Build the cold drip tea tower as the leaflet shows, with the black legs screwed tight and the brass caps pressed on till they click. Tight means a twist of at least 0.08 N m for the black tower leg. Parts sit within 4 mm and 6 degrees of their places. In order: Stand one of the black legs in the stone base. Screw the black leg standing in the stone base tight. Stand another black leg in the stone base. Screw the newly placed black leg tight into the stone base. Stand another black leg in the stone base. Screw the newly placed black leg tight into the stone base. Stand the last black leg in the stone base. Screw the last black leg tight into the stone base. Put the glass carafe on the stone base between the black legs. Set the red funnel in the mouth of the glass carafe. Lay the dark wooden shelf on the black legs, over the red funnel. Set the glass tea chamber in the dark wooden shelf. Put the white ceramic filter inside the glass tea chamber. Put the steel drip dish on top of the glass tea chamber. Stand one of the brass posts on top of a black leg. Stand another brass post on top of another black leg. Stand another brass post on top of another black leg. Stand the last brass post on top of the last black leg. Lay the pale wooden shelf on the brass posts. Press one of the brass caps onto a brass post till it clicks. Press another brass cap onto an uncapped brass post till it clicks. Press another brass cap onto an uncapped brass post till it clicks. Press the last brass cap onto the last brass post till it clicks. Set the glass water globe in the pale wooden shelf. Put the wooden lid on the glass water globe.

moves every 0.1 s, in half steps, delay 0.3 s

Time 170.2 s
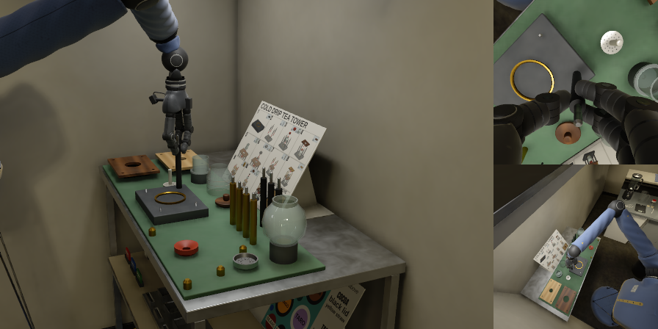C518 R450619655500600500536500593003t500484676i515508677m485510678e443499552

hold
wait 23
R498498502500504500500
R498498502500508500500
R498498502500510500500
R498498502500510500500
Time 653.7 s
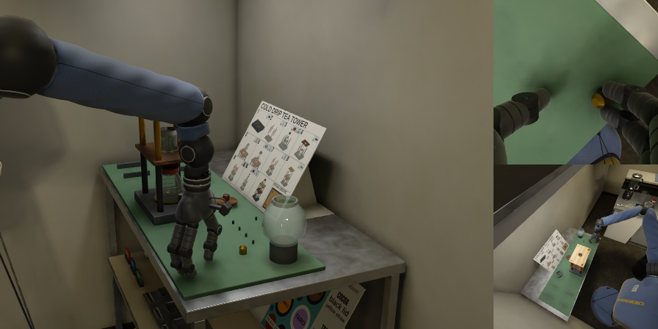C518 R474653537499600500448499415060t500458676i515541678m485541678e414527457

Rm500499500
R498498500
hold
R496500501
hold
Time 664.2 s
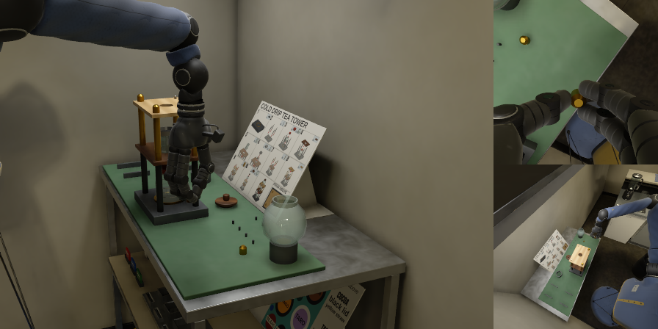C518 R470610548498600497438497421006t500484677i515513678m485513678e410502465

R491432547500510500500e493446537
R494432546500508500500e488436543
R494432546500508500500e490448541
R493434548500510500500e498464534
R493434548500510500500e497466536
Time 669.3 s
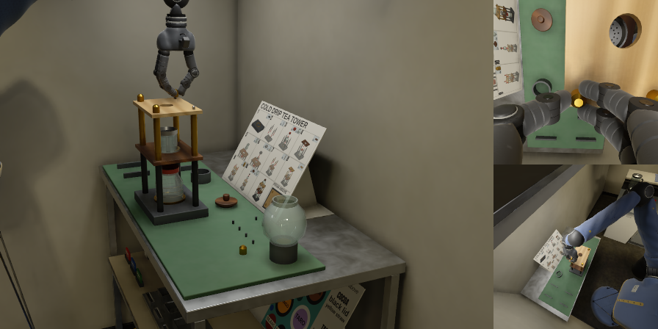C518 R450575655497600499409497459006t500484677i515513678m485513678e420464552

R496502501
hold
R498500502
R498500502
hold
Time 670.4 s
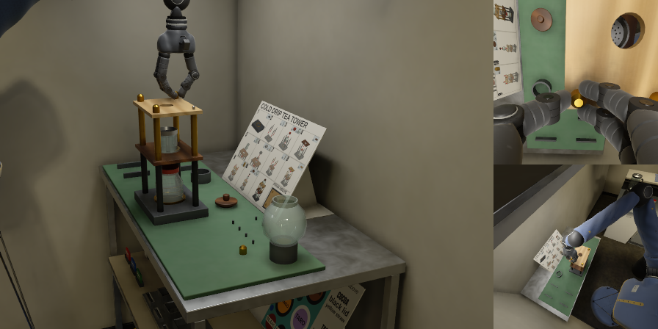C518 R450576655497600499409497459006t500484677i515513678m485513678e421465552

R498504502
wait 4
R498498502t500503499i500497499m500498499
R498500502t500499500i500499500m500499500
R496500501t500498500i500501500m500501500
R496498501t500497500i500503500m500503500
R498496502t500497500i500505500m500505500
R498494502t500493500i500510500m500509500
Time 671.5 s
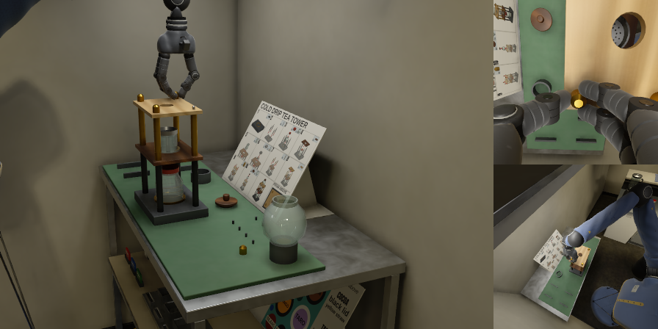C518 R450577655497600499409497459008t500483677i515513678m485513677e421465552

Rt500492500i500512500m500512500
Ri500509500m500508501
Ri500504500
hold
hold
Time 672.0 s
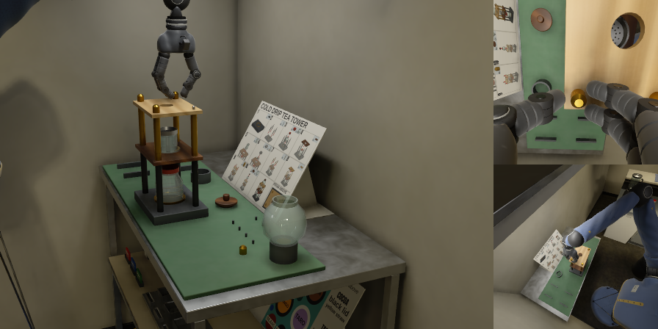C518 R450576655497600499409497459028t500474677i515525678m485525678e421465552

hold
hold
R495500503
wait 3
R498490502
R498482500
R498470498
R499462496
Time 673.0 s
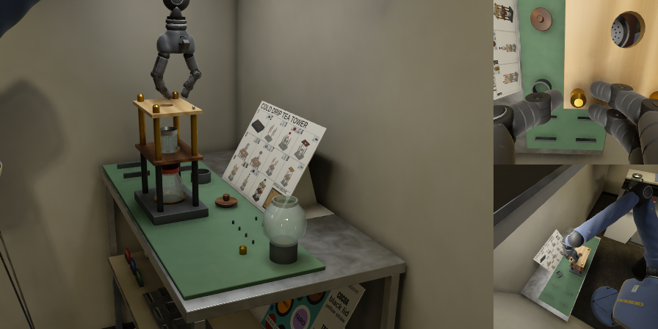C518 R450577655497600499409497459030t500473677i515526678m485526678e420465552

R505452487500502500500
R511448474500504500500
R519454451500508500500e480482466
R528468434498516500500
R531484429498526500500
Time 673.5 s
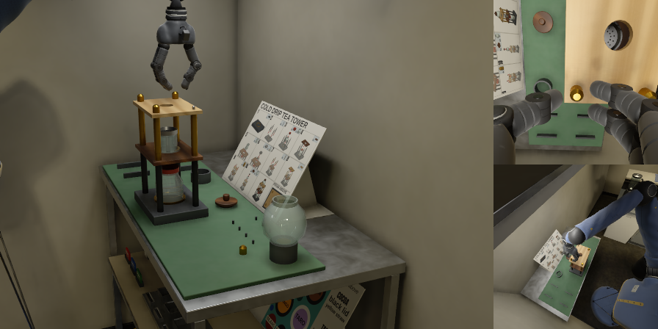C518 R451567653497600499408497460030t500473677i515526678m485526678e416461548

R531496431500534500500e504510446
R531502432500536500500e488496453
R528500434498536500500e483492458
R526498436498538498500e494504456
R528498436498538498500e503514452
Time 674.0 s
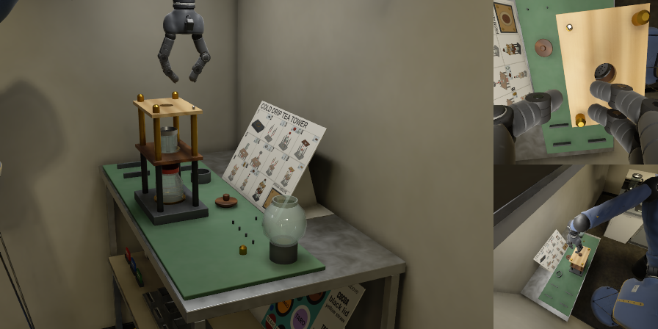C518 R459562635496600501402496481030t500473677i515526678m485526678e413459534

R528500434498536500500e504516454
R528500436500536500500e502516456
R528498438500538500500
R526498436498538500500
R526498436498536500500
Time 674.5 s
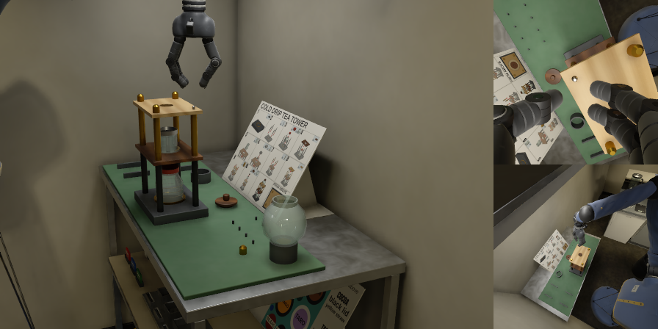C518 R468563617497600501401497516030t500473677i515526678m485526678e412462520

R528500436498536500500
R528502434498538500500e499516461
R528504436498538500500e487502469
R528508438498536498500e482496474
R527518442498536498500e493510470
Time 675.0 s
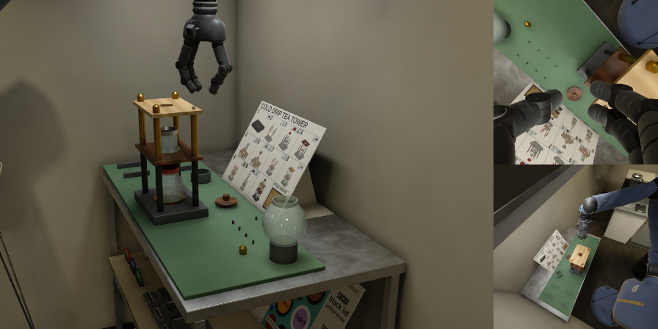C518 R476563599497600502413496549030t500473677i515526678m485526678e411466508

R527528444500538500500e509526465
R526538448500538500500
R522548455498536500500
R519554461498536500500
R516554466500536498500
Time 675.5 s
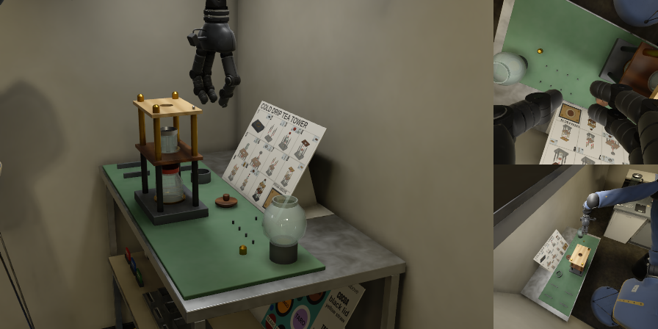C518 R484569582498600503436496577030t500473677i515526678m485526678e410470499

R516558466500536498500e518544471
R519564465498534498500e524554470
R523572464498532500500
R524578460500522500500
R524580460500510498500
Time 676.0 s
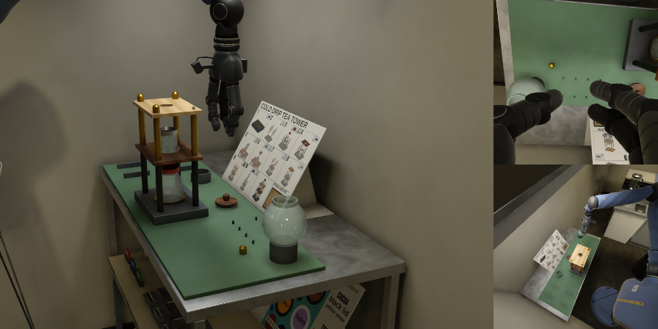C518 R491585571499600503465497594030t500473677i515526678m485526678e415482490

R521580463e518548479
R518582469e519546485
R514586478500500498500e526566480
R509592485e531580477
R506590491
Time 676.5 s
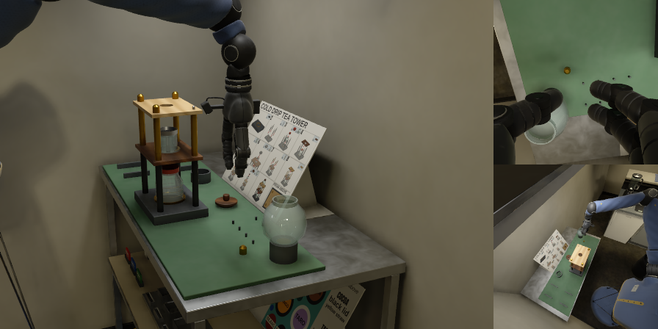C518 R498607561499600503479497598030t500473677i515526678m485526678e421495485

R502584498e524566490
R498572502e522560492
R496566499e518560489
R498554502e516562489
R496548501
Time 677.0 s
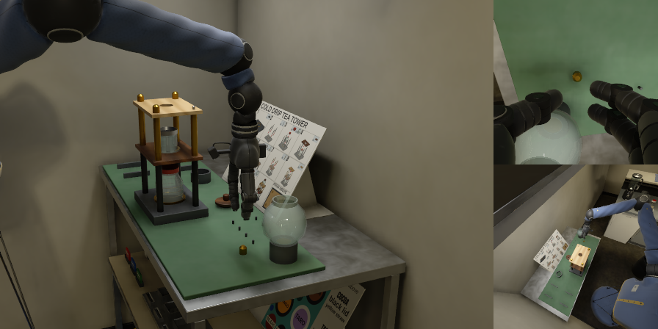C518 R500632558499600503479497598030t500473677i515526678m485526678e428513481

R498536500
R498526502
R498512502
hold
hold
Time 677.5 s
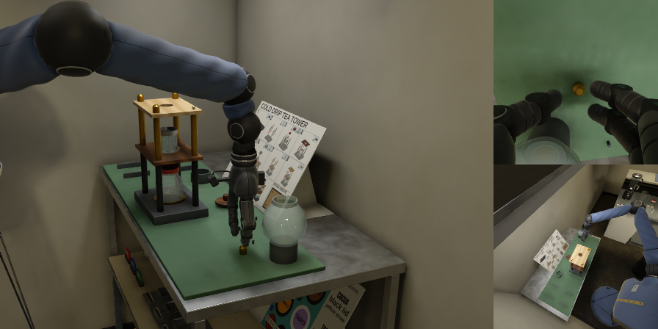C518 R500646557500600503479497598030t500473677i515526678m485526678e430523480

hold
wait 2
R499502504
R499506506
R499508506
R499506504
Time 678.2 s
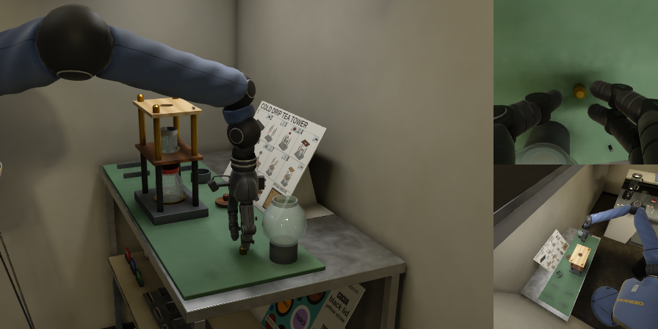C518 R500647557500600503479497598030t500473677i515526678m485526678e431523480

R498506502
R496508501
R496508501
R498506500
R500506500
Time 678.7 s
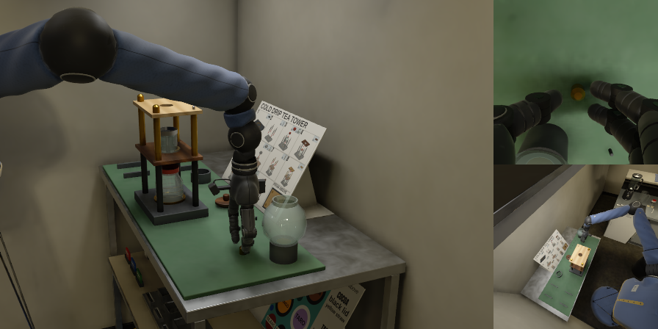C518 R500650558500600503479497598030t500473677i515526678m485526678e432525480

R498504502
R498502502
hold
R498498502
R497498504
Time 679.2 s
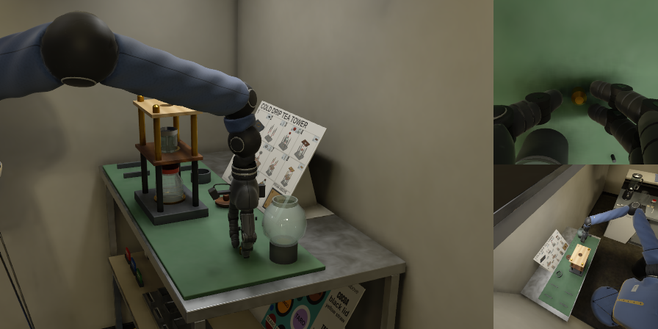C518 R500653558500600503479497598030t500473677i515526678m485526678e432526480

R497500504
hold
hold
hold
R498498502
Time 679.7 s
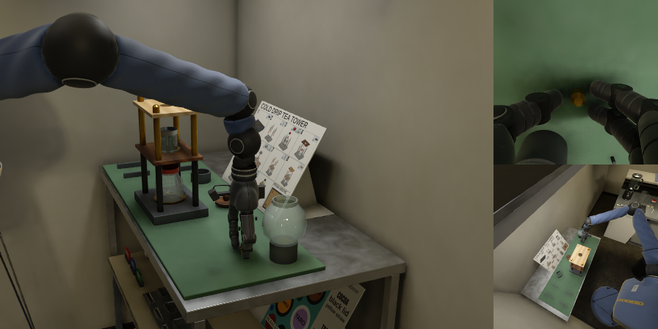C518 R500653558500600503479497598030t500473677i515526678m485526678e432526480

hold
R498500502
hold
R498496502
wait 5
Rt500503500i500497500m500497500
Rt500505500i500495500m500494500
Rt500505500i500495500
Rt500505500i500495500m500494500
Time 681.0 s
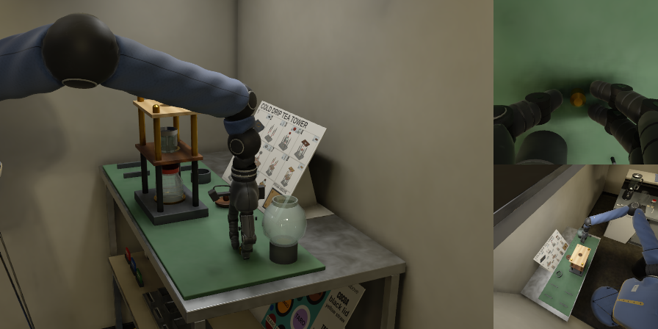C518 R500653558500600503479497598029t500474677i515525678m485526678e432527480

Rt500505500i500495500m500494500
Rt500505500i500495500m500494500
Rt500505500i500495500m500494500
Rt500505500i500495500m500494500
Rt500501500i500495500m500494500
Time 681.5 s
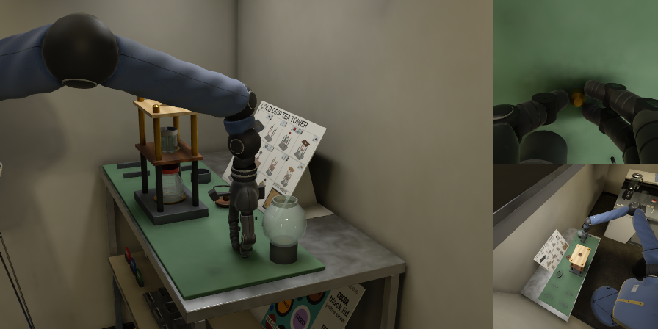C518 R500653558500600503479497598013t500482677i515518678m485517679e432527480

Rt500502499i500498499m500498499
Rt500505498i500497498m500497498
R498498500t500509496i500496497m500496497
Rt500508497
Ri500494498m500495498
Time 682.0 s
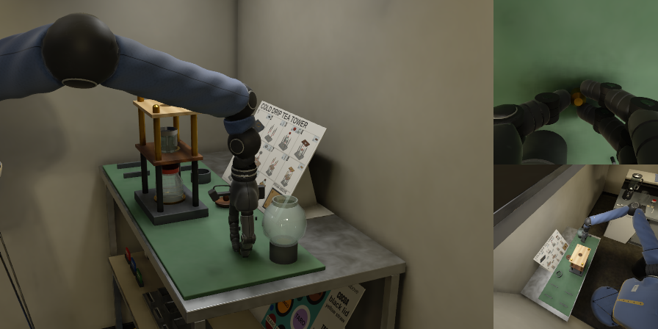C518 R500653558500600503479497598008t500483677i515515678m485513679e432527480

hold
hold
hold
hold
hold
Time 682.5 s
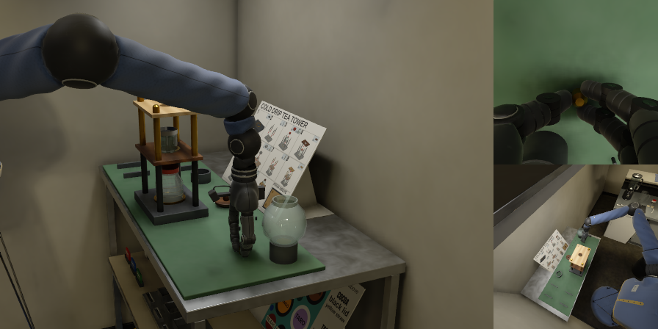C518 R500654558500600503479497598006t500485676i515515678m485512678e432527480

R498494502
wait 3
R498492502
R498484502
R496474501
R496468501
R496460501
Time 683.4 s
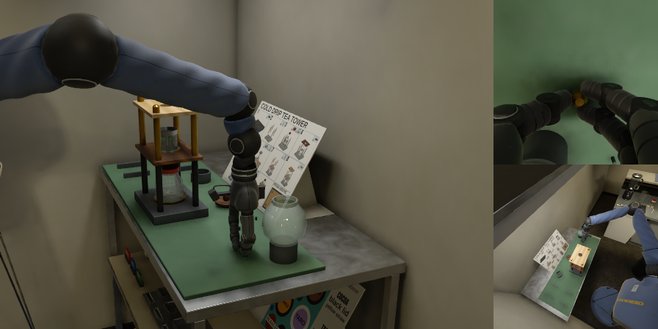C518 R501653558500600503479497598006t500485676i515515678m485512678e432526480

R498452502
R495442503
R493434503e491470502
R493426505e489466502
R491422504e489468502
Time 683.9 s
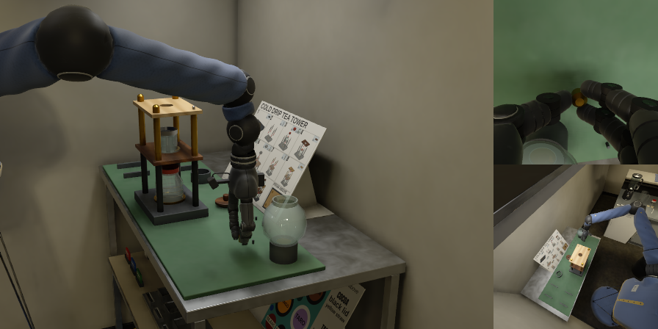C518 R500643558500600503479497598006t500485676i515515678m485512678e430522479

R489420504e489468502
R489418506e489468504
R488418510500498502500e490468508
R487420514500494502500e490464512
R486424520500484500500e486442522
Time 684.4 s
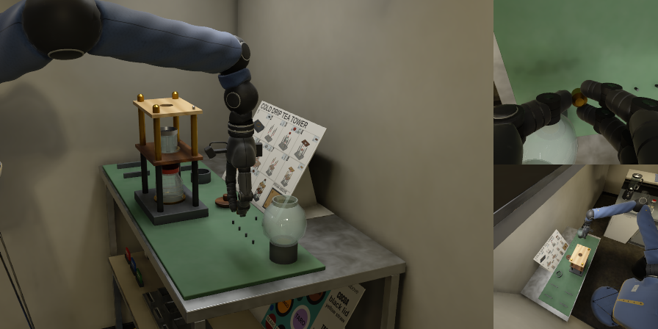C518 R498623559500600504479497598006t500485676i515515678m485512678e425511478

R484428521498474500500e485436528
R485434524498468500500e491450527
R485444524500464502500e496466524
R487448524500464502500
R487448526500464500500
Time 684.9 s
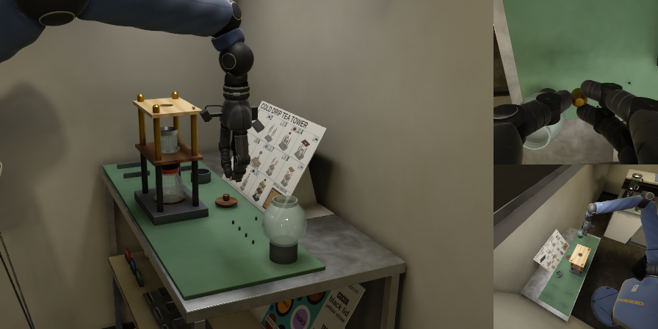C518 R495603563500600503465497593006t500485676i515515678m485512678e421497483

R485448528500464500500e489456528
R484446530500464500500e483440538
R484444530500464500500e485448536
R484448530500464500500e490464531
R487450528500464500500
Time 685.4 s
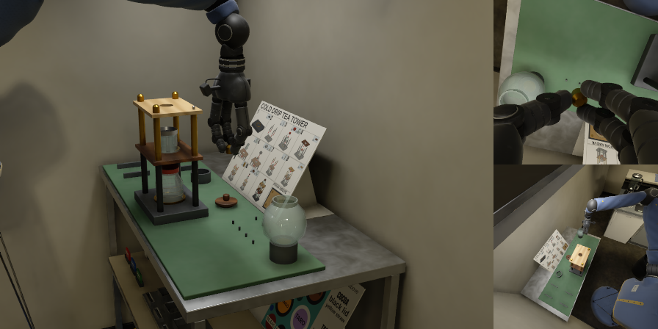C518 R492589570499600503435497576006t500485676i515515678m485512678e417485490

R487450528500464500500
R485450528500464502500
R482452529500464502500
R482452533500464500500
R481456537500464500500e490470533
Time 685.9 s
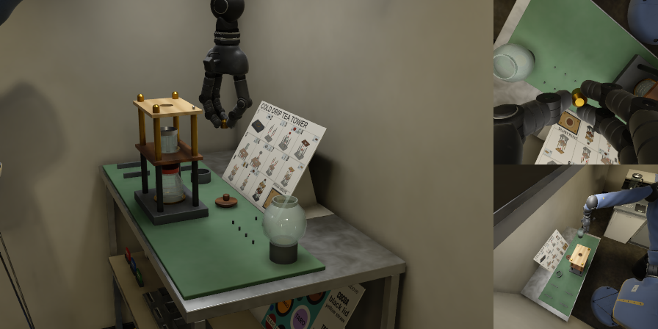C518 R489576577498600503413497550006t500485676i515515678m485512678e414475497

R478462543500464500500e491470537
R477466547500464500500
R475474548500464500500
R475480548500466500500
R472488550500466500500
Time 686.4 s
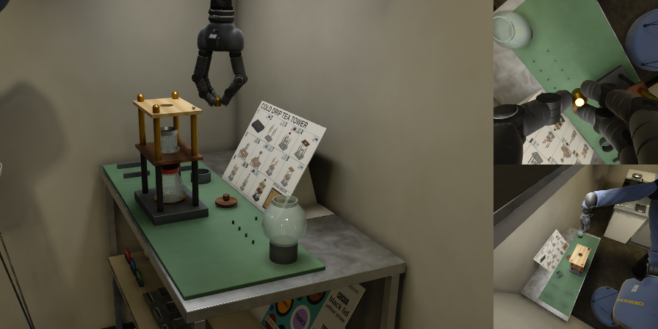C518 R484565587497600501402497517006t500485676i515515678m485512678e410467506

R472492552500464500500
R472496554500462500500e502488533
R472498554502464500500e500488533
R469500555502470500500i500494498m500496499
R469502555502474500500
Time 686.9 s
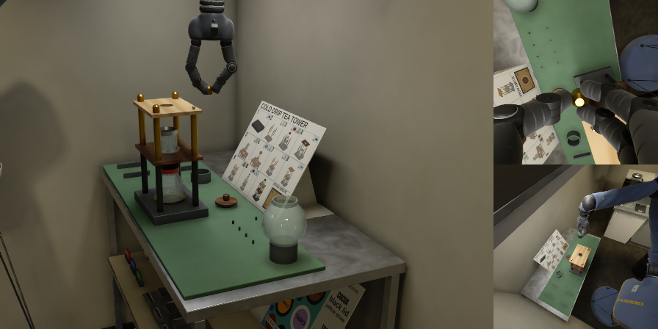C518 R477562600497600500401497484006t500485676i515515678m485512678e410462515

R472508552500482500500
R475512546500492500500
R479518537
R483522527
R489522518
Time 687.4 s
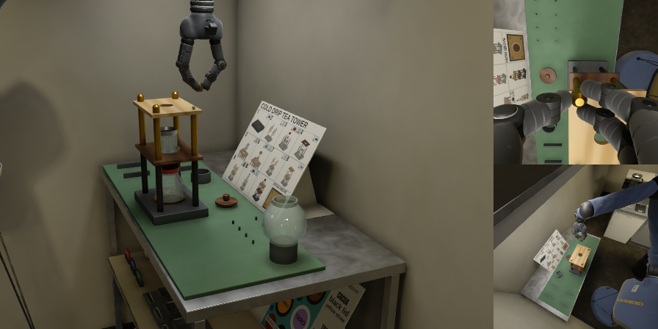C518 R470563614497600499408496461006t500485676i515515678m485512678e411460524

R492520511
R493514507
R495510503
hold
hold
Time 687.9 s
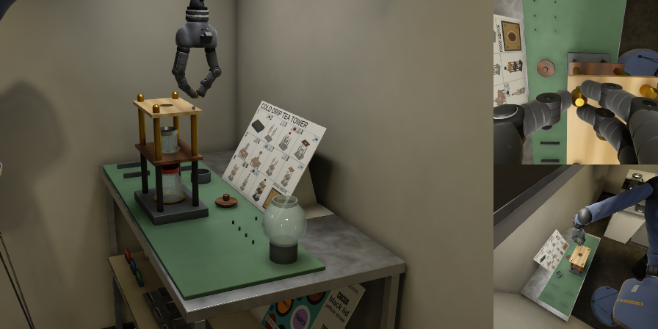C518 R468570619496600499408496461006t500485676i515515678m485512678e415463525

hold
R495498503
R491502502e502500500
R491506502e502502498
R496508501
R498508502
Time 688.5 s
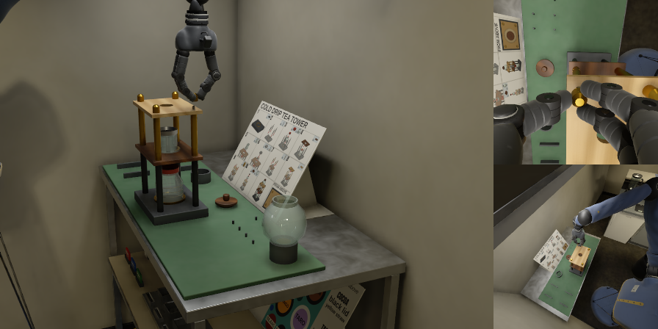C518 R467571619496600500408496461006t500485676i515515678m485512678e415463525

R498506502
R496504501
R496502501
R496502501
R495502503
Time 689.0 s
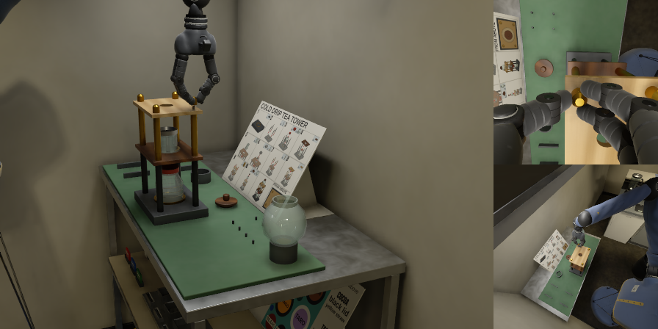C518 R467574619496600500408496461006t500485676i515515678m485512678e416464525

R497502504
R498502502
R498502502
R498502502
hold
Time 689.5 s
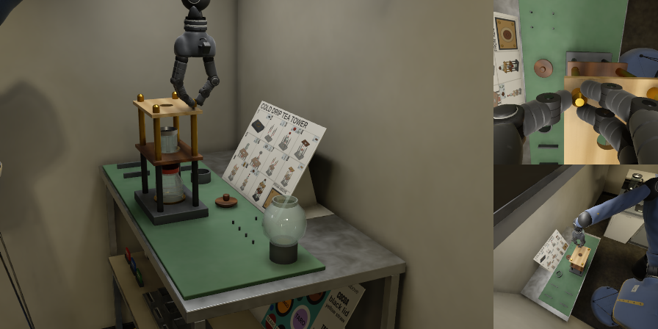C518 R467575619496600500408496461006t500485676i515515678m485512678e416465525

R496500501
R496502501
hold
R498500502
hold
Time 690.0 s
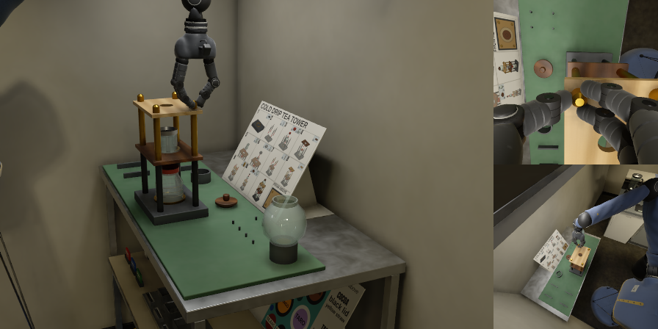C518 R467576619496600500408496461006t500485676i515515678m485512678e417466524

hold
hold
R498500502
R498502502
R498504502
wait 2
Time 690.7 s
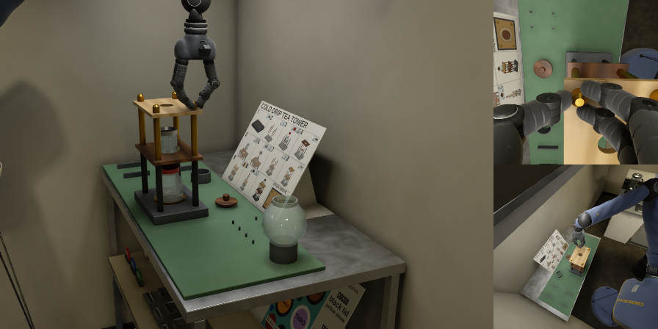C518 R467577619496600500408496461006t500485676i515515678m485512678e417466524

R496502501
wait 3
R498498502t500503499i500497499m500498499
Rt500499500i500499500m500499500
Rt500498500i500502500m500502500
R496496501t500497500i500503500m500503500
Rt500497500i500504500m500505500
R496494501t500492500i500509500m500511500
Rt500492500i500509500m500512500
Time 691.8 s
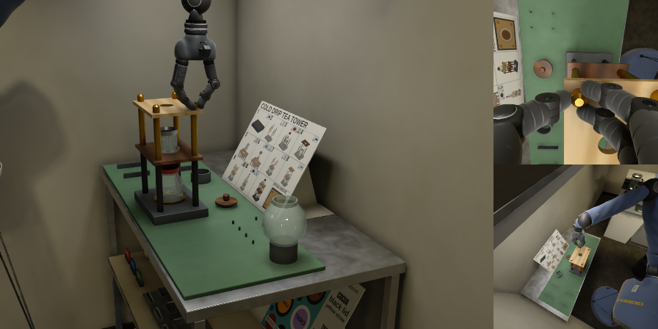C518 R467577619496600499408496461008t500483677i515515678m485513678e417466524

Rt500493500i500506500m500509500
Rm500504500
hold
hold
R498492502
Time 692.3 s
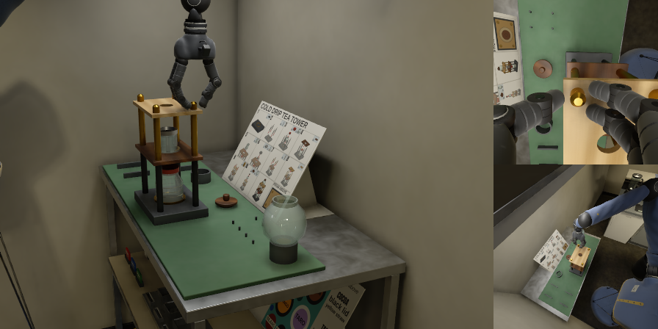C518 R466576619496600500408496461029t500474677i515525678m485525678e417466524

R498484502
R498476500
R500470498
R503462494
R508458487t500496500i500505500m500504500
R517458475t500495500m500505500
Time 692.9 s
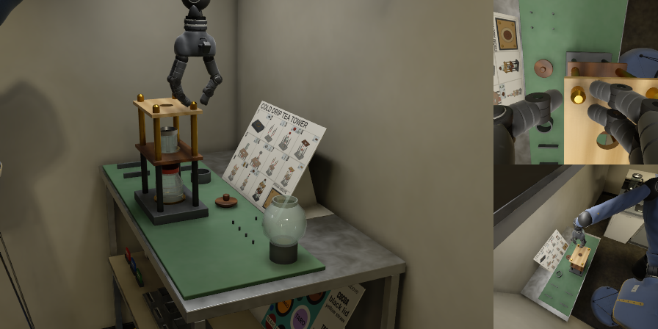C518 R467573619496600500408497461030t500473677i515525678m485526678e415464524

R527466462t500496500m500504500
R537480452t500491500i500510500m500509500e490494486
R545492443t500496500i500504500m500504500
R548500438498498498500t500489500i500511500m500511500
R548506436t500497500i500503500m500504500
